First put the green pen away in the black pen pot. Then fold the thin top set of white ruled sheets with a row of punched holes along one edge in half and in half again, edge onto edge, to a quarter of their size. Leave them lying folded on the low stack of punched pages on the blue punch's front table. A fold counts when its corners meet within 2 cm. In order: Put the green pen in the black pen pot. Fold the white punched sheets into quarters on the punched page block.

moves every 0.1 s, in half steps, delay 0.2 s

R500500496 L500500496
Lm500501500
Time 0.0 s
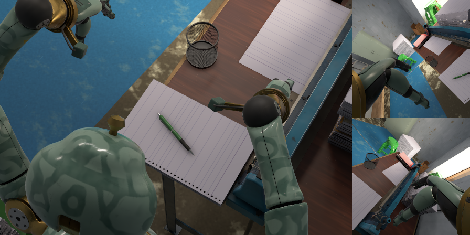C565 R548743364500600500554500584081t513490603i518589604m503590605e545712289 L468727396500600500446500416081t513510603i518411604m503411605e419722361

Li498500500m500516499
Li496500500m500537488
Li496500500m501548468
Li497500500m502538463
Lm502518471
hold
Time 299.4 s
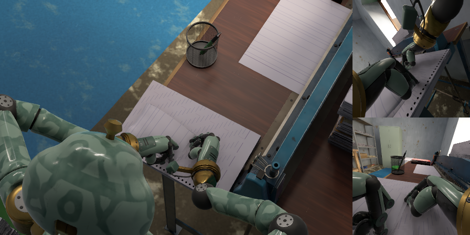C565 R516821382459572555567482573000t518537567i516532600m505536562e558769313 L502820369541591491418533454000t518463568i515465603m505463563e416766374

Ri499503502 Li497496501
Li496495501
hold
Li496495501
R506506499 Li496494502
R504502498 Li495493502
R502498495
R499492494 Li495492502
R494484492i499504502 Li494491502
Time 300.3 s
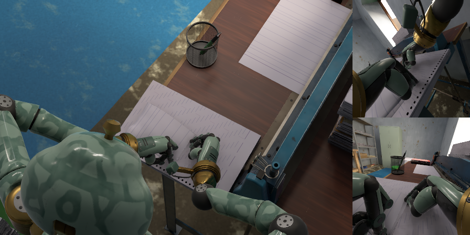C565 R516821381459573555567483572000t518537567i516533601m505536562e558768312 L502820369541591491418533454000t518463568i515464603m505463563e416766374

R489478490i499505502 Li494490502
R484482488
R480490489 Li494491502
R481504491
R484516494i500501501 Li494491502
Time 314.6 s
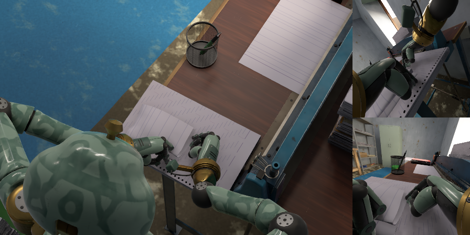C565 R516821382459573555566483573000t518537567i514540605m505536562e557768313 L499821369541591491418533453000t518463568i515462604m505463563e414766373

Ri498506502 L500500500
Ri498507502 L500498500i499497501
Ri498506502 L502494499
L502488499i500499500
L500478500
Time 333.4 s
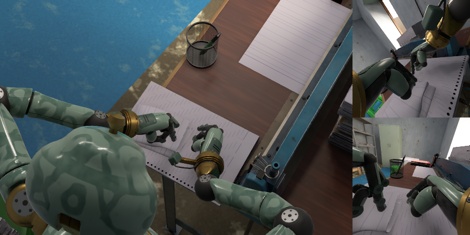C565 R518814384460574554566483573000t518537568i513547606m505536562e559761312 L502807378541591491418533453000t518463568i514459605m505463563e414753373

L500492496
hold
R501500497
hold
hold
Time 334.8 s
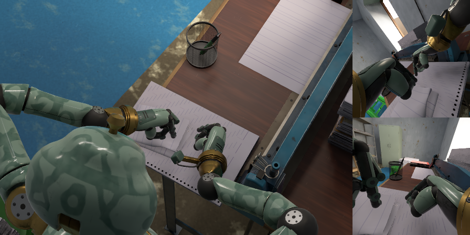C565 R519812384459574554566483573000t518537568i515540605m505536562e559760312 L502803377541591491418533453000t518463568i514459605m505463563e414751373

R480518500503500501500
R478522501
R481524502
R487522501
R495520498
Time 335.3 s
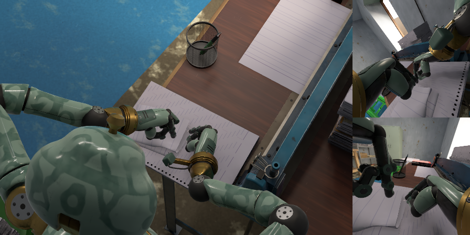C565 R513817385459573554566483573000t518537568i515540605m505536562e556765315 L502803377541591491418533453000t518463568i514459605m505463563e414751373

R499516498 L500500496
R501512497
R505510498
R508510499
R513510499e504514494
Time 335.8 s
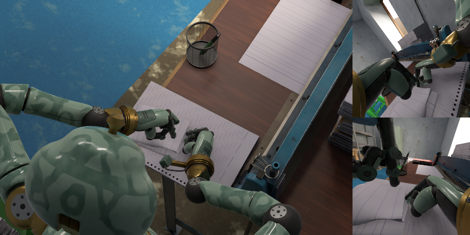C565 R513821385459573555566483573000t518537568i515540604m505536562e555768315 L502803377541591491418533453000t518463568i514459605m505463563e414751373

R519510498e508508492
R523510498i499503501e508506492
R523510498e505500496
R522510499i498506502e505500496
R519510498i498508503
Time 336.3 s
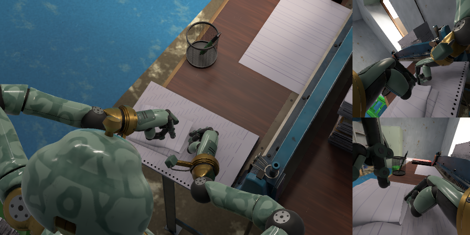C565 R517821385459573555566483573000t518537568i515535603m505536562e557768313 L502803377541591491418533453000t518463568i514459605m505463563e415751373

R514510498i498507503
R511510500i498508503
R508510499i498509503
Ri497510503
Ri497511503
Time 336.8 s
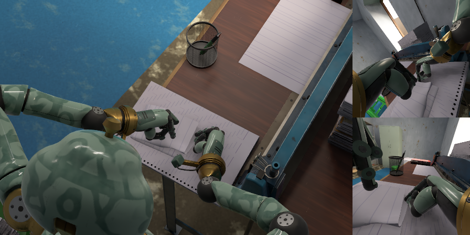C565 R519821385459573555566483573000t518537568i515535603m505536562e558768312 L502803377541591491418533453000t518463568i514459605m505463563e415751373

Ri497513503
Ri497513503
L506504499
Ri497513503 L516510502
Ri497511503 L525518502
Ri497512503 L530526504
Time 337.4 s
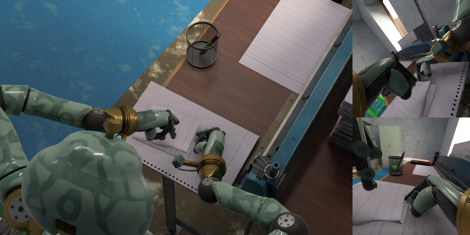C565 R519821385459573555566483573000t518536568i515538604m505536562e558768312 L503804377541591491418533453000t518463568i514459605m505463563e416752374

L530534504
Ri497513503 L525538502
R503512501 L515538500
L506534499
L501528497
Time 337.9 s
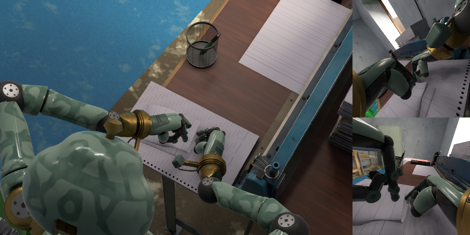C565 R519821385459573555566482573000t518537568i515540604m505536562e558768312 L510812378541591491418532453000t518463568i514459605m505463563e424759377

L500522496
L500516496
R503512501 L500514496
L500514496
L500512496
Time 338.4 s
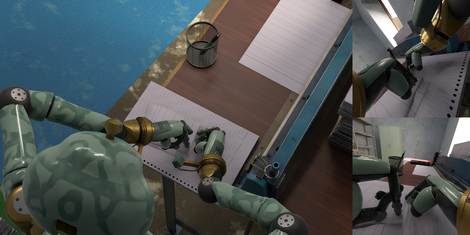C565 R519821385459573555566482573000t518537568i514540605m505536562e558768312 L510818377541591491418533453000t518463568i514459605m505463563e424764377

Ri497512503 L500510496i500501500
L499508494
L499508494
L499508492e498514496
L500508489
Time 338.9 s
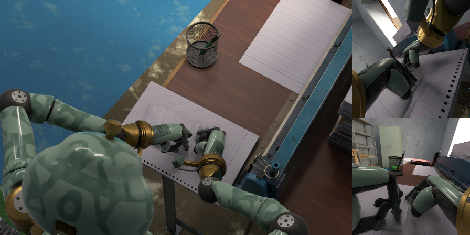C565 R519821385459573555566482573000t518537568i514541605m505536562e558768312 L510820376541591492418533453000t518463568i514458605m505463563e424765377

Ri497510502 L500508489i501504499
L500508489i501506498
Ri498509502 L500508489
R503512501 L500508489i501508497
L499508487i502509497
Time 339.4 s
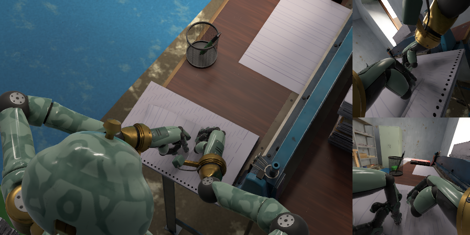C565 R519821385459573555566482573000t518537568i514541604m505536562e558768312 L509820374541591492418533453000t518463568i514455606m505463563e422767377

L499508487i502510497
R500512500 L499508487i502511496
Ri498508503 Li502512496
Ri498507502 L499508492i502512495
Ri498505502 Li502512495
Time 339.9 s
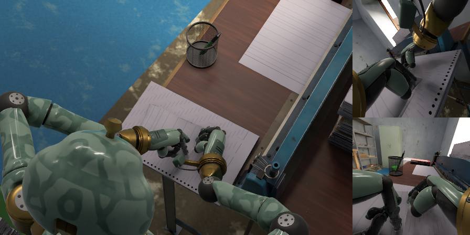C565 R520821386459573555566482573000t518537568i515540604m505536562e558768312 L509820373542591492418534453000t518463568i514456606m505463563e422767376

Ri499504501 Li501512495
Ri499503501 Li501512495
R499512498i499502501
Ri499502501 Li502512495
Ri499501501 Li502513495
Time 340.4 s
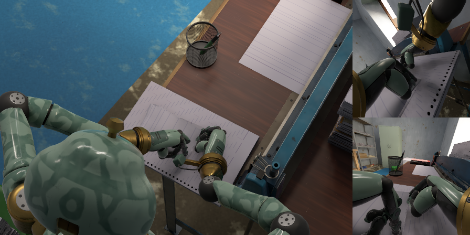C565 R520821386459573555567482573000t518537568i515537603m505536562e558768313 L509820373542591492418533453000t518463568i514458605m505463563e422767376

Ri500501500
Ri499500500
R498510496i499501501 L498510496
R498510495 Li500510495
R498510495 L498510496
Ri500501500 L499510498
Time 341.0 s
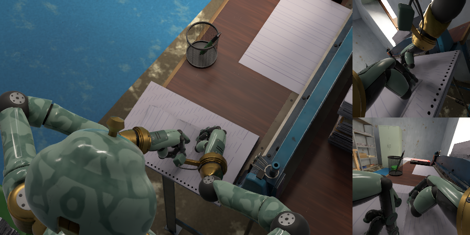C565 R520821386459573555567483573000t518537568i516533602m505536562e558768312 L509820373542591492418533453000t518463568i517463604m505463563e422767376

R498508496i499502500 L498512501i501508497
R498506496i499503501 L499512503
R498504496i498506502
R500502496
R503498497i499504501 L496512502i501505498
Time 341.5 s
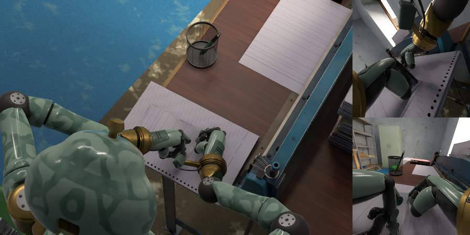C565 R520821385459573555566483573000t518537568i515535602m505536562e558768312 L509820373542591491418533454000t518464568i515465603m505463563e422767376

R504496498 Li501504498
R505492496i500501500 Li500504498
R506488493i500501501 Li500503499
R509486491i500502501
R509486491i500501501 Li500502499
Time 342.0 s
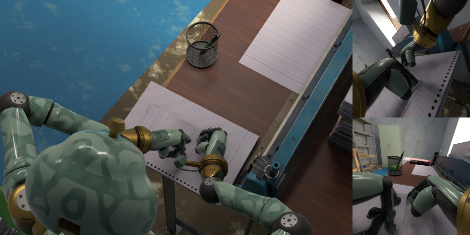C565 R521819384459573554566483573000t518537568i515539603m505536562e559766311 L509820373541591491418533454000t518464568i515465603m505463563e422767376

R508486492
R505484491 Li499501499
R498484490i500499500 Li499500500
R493484490
R488486492
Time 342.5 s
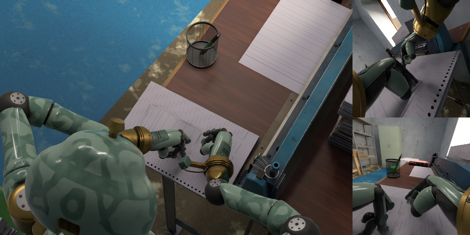C565 R523815382459573555566483573000t518537568i515541605m505536562e562762309 L509820373541591491418533454000t518464568i515464603m505463563e422767376

R485490496 Li499500500
R482494499 Li498499500
R478500501
R479506503 Li497496501
R484510503 Li497495501
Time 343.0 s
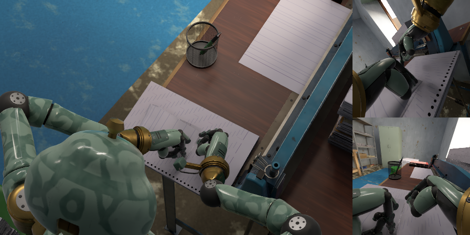C565 R519812380459573555566483573000t518537568i515540605m505536562e560761311 L509820373541591491418533454000t518463568i515463603m505463563e422767376

R488516503 Li497495502
R492520501 Li497495501
R496522500 Li497497501
R500522500 Li497496501
R500522500 Li497498501
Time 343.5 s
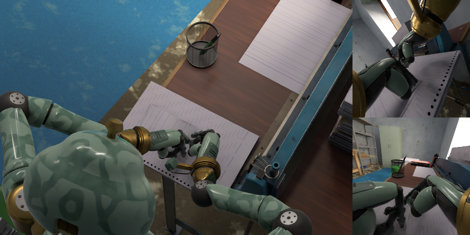C565 R515816381459573555566483573000t518537568i515540605m505536562e558764313 L509820373542591491418533454000t518463568i515461604m505463563e422767376

R500518500 Li497496501
R500516500
R500512500
R501510497
R500512500i499501500
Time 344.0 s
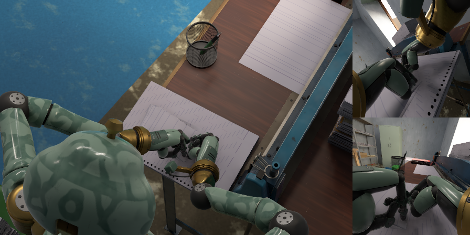C565 R515820381459573555566483573000t518537568i515539604m505536562e557767313 L509820373542591491418533454000t518463568i514460604m505463563e422767376

hold
hold
L502510504
L502508504
L501500502
L499488503
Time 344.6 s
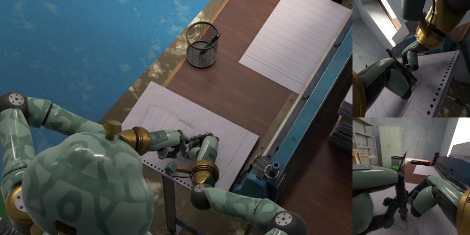C565 R515820382459573555567482572000t518537568i515538604m505536562e557767313 L509820372542591491418533454000t518463568i514459605m505463563e422767376

Ri499504501 L496474502
Ri499505502 L491464500i498500500
R498510495i498507502 L487466499i500502499
L486474502i500503499
Ri499505501 L486484504
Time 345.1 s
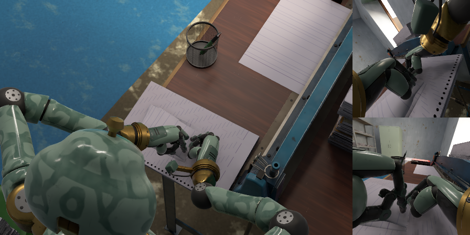C565 R516820382459573555567482573000t518536568i515537604m505536562e557767313 L507814373541591491418533453000t518463568i514457606m505463563e419761376

L491492504i500501500
L496498502
hold
hold
L506506495
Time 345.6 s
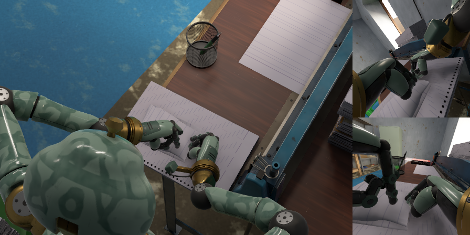C565 R516820382459573555566482573000t518537568i515538604m505536562e557767313 L504811374541591491418533453000t518463568i514459605m505463563e417759375

L511512491
L513520490
L513526490
L509528491
L506528493
